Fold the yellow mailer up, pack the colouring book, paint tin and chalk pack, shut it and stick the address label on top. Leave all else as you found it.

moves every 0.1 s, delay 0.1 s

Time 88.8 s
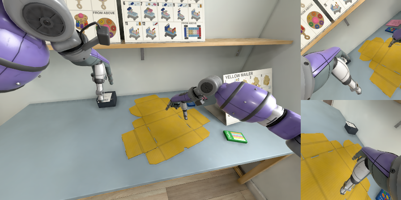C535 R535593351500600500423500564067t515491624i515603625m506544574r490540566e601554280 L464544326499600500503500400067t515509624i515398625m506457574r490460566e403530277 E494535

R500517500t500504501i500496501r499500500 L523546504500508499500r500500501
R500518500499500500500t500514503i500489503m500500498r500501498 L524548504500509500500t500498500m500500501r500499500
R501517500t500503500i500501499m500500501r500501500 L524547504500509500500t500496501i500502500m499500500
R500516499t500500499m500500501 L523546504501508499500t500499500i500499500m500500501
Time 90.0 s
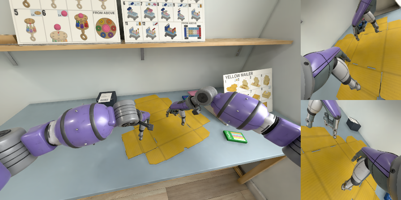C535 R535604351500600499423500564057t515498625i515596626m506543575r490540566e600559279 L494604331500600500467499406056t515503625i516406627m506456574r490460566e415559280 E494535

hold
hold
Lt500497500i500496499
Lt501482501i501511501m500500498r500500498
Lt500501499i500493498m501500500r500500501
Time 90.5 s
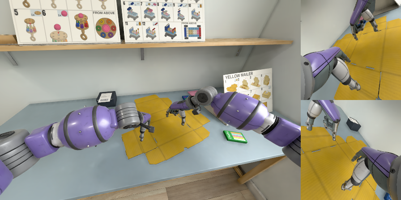C535 R535604351500600500423500564057t515498625i515596626m506543575r490540566e600559279 L494604331500600500467500406055t515502625i515407627m506456574r490460566e415560280 E494535

Li500492498m500500501r500500501
R500501500 L500501500m500500501r500500501
R500511500 L500511500e499502499
R500524500 L500524500500501500500e500508497
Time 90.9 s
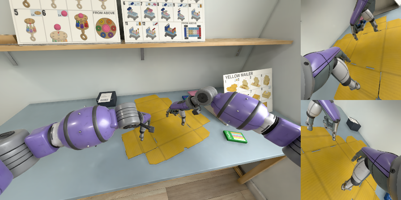C535 R535604351500600499423500564057t515498625i515596626m506543575r490540566e600559279 L494604331500600500467500406055t515501624i515407627m506456574r490460566e415560280 E494535

R500524500 L499524501e501510496
R499515500 L500515500t500496501i500495499e501507497
R499510500 L500509500t500483501i500508501m500500498r500500498
R500508500 L500508500t500501500i500496498m499500500r500500499
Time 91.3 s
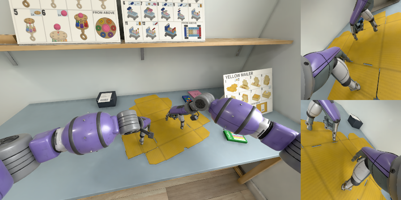C535 R535613351500600499423500564057t515498625i515596626m506543575r490540566e599562278 L494613331500600500466500406056t515502624i515406627m506456574r490460566e416563279 E494535

R500505500 L500506500i500496498m500500501r500500501
Li500492498m500500501r500500501
Lt500506499i500499499
Li500501500
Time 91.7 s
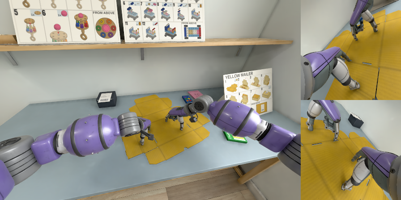C535 R535615351500600500423500564057t515498625i515596626m506543575r490540566e599563278 L494615332500600500466500406056t515500625i515403626m506456574r490460566e416564278 E494535

Lt500504500
R499501499500501500500 L498501499
R496501497500502500500i500499500 L494501499500501500500t500501500
R491500495500503500500 L489501499500503500500
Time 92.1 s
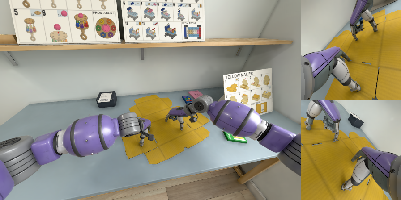C535 R535615351500600500423500564057t515498625i515596625m506543575r490540566e599563278 L494615331500600500466500406060t515505624i515403625m506456574r490460566e416564278 E494535

R487500493500503500500 L484501498500504500500t499495501i500506501m500500499r500500499
R482500490500504500500 L479501498499504500500t500489501i500510501m500500497r500500497
R479500488500506500500 L475501497499505500500i500510501
R477500488500507500500i500501500 L472502496500506500500i500506501m500500497r500500497
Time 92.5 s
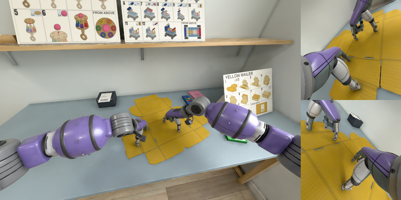C535 R529615347500600500427500568057t515498624i515595625m506543575r490540566e598564278 L488615331500600500461500408054t516501625i515407626m506456573r490460565e410563275 E494535

R475500487500507500500e492504504 L470502496500507500500t499499500i500501500m500500497r500500497e476489484
R474501486500507500500 L469503497500508500500t498503500i500498500m500500497
R472500485500507500500 L467503497500508500500t497505500i499497500m500500497r500499498
R473500485500507500500 L468503496500507500500t497506499i500495499m500500505r500500505
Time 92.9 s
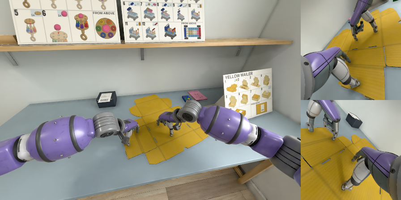C535 R518615342500600500435500576057t515498624i515596625m506543575r490540566e595567279 L475615329501600500452501412046t518494625i516411626m506456569r490460561e399559268 E494535

R473500485500507500500 L469502497500507500500t497508499i500495499
R475500486500507500500 L472501497500507500500t499505499
R477500487500506500500 L474501497500506500500t500502500
R480500489500505500500 L478501497499505501500i499501500
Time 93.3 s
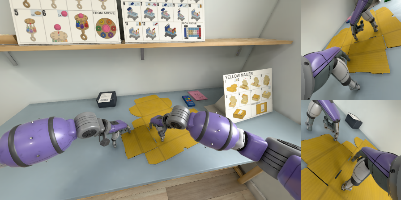C535 R507615335500600500443500582057t515498624i515596625m506543575r490540566e589572281 L463615327501600501443501418058t515502624i516403625m506456574r490460566e391555260 E494535

R483500491500504500500 L482500498499505501500
R488501494500503499500 L487500499
R492501496500502499500 L491501500500502500500
R496500498 L496501500i500503501
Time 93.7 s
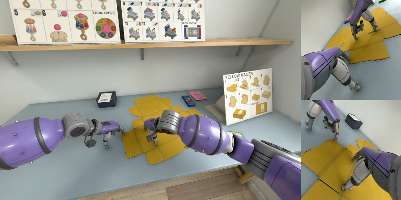C535 R500615331500600500449500586057t515498624i515596625m506543575r490540566e582575283 L455615326500600500437500422058t515502625i515402625m506456574r490460566e388552256 E494535

Ri500499500 L498500500
R500491500 L500492500
R500480500e502490507 L500481500e497489501
R500475500e502487508 L500475500
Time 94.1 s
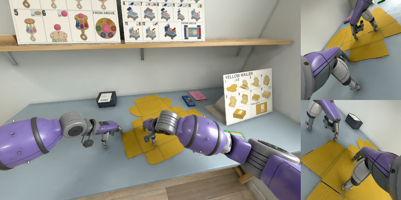C535 R499614330500600500449500586057t515498624i515596625m506543575r490540566e581575283 L454614326500600500436500423057t515502625i515404626m506456574r490460566e387552255 E494535

R500478500 L500476500i500499500
R500485500 L501484500
hold
hold
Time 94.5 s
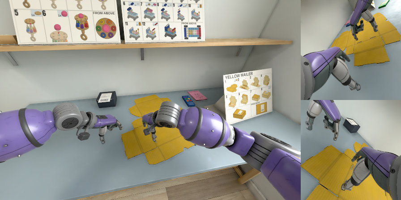C535 R499605330500600500449500586057t515498624i515595625m506543575r490540566e582571286 L454605326500600500436500423058t515502625i515404626m506456574r490460566e386547255 E494535

hold
R517501510500495500500 L519501503500495500500
R535502520500491500500 L539502505500490500500
R544503524500489501500 L549502506500489500500
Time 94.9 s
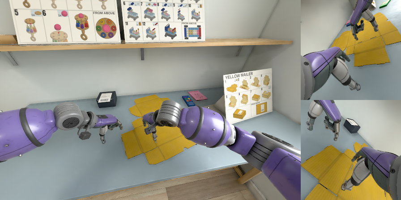C535 R501604332501600500447500585057t515498624i515595625m506543575r490540566e584570286 L457605327500600500439500421058t515502625i515404626m506456574r490460566e388548257 E494535

R542503523500489501500 L546502506500489500500
R540503523500489500500 L545503505500489500500e531512530
R540502523500489500500 L545503505500489500500e535511530
R542502523500488500500 L546502506500488500500e539511529
